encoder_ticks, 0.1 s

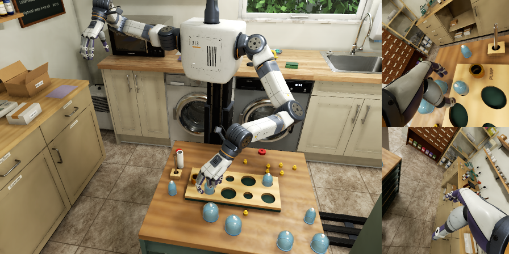R joints 73 101 -36 124 -83 85 -153, 378 -420 433, 0 0 -100, 100 0 0, 96, tips 15 -12 123, 21 106 124, 4 106 125, -13 107 122, -28 104 102. L joints 38 39 -37 88 56 -63 -9, 615 223 82, 0 0 -100, -81 58 0, 69, tips 15 -5 124, 24 -89 126, 6 -88 125, -10 -40 63, -22 -40 57. Torso joints 839. Base. Camera 1286 469 818, -75 -36 -55, -42 91 -2
2879,3194,1633,3453,1107,3019,305,96,15,-12,123,21,106,124,4,106,125,-13,107,122,-28,104,102,2480,2490,1622,3055,2688,1330,1950,69,15,-5,124,24,-89,126,6,-88,125,-10,-40,63,-22,-40,57,839,0,0,2048

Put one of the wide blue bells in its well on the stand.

2879,3193,1633,3453,1107,3019,305,96,15,-12,123,21,106,124,4,106,125,-13,107,122,-28,104,102,2547,2455,1622,2939,2706,1323,1901,69,15,-5,124,23,-89,126,6,-89,125,-10,-40,65,-22,-40,58,839,0,0,2048
